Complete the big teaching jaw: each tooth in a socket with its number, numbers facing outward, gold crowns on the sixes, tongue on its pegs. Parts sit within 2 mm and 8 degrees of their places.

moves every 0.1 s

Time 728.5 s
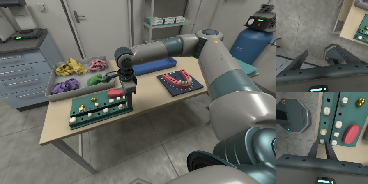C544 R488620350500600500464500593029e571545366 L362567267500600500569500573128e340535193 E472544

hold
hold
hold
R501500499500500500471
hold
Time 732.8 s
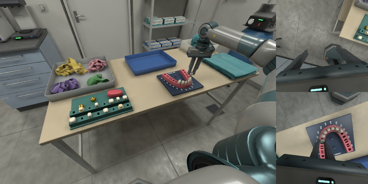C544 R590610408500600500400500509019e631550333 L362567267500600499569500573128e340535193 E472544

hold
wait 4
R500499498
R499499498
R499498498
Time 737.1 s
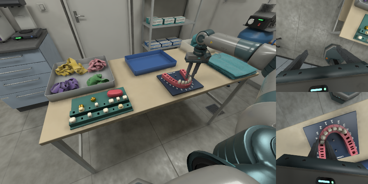C544 R590619409500600501400500509027e631552333 L362567267500600499569500573128e340535193 E472544

R500492499
R499485498
R497475497500502500500
R492468495499504500500
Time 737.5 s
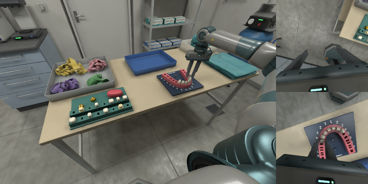C544 R590614408500600501401500510027e631551333 L362567267500600499569500573128e340535193 E472544

R478470490500507500500
R462477483500510500505
R448485477500512500500
R439491473499513500500
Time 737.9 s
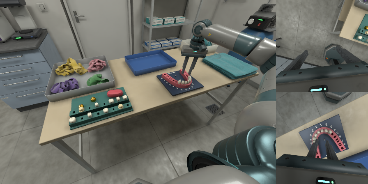C544 R577606403500600501402500522032e629550334 L362567267500600499569500573128e340535193 E472544

R435495471499514500497e482493517
R434498470499514500500
R435499470500514501500
R435499470500514501500
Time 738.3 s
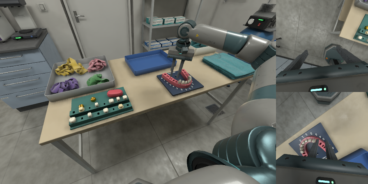C544 R555606394501600501407501537029e623548340 L362567267500600499569500573128e340535193 E472544

R433499470500514501500
R433499471499514501500
R432499471499514501500e460494528
R433499471499514501500e458492527
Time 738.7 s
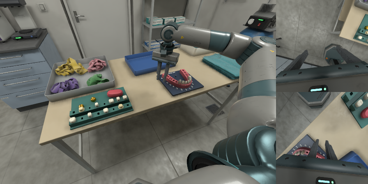C544 R536606386501600501413500550029e612546349 L362567267500600499569500573128e340535193 E472544

R433498470500514501500e453491527
R434498470500514501500e450492526
R434498472500514501500e446491525
R434498473500514501500
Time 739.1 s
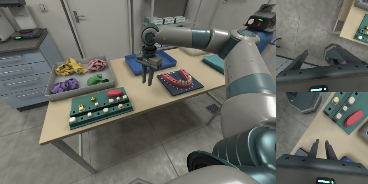C544 R511605375501600500424500565029e596543357 L362567267500600499569500573128e340535193 E472544

R434498473500514501500
R435498472500514501500
R435499470500514501500
R435500469500514501500
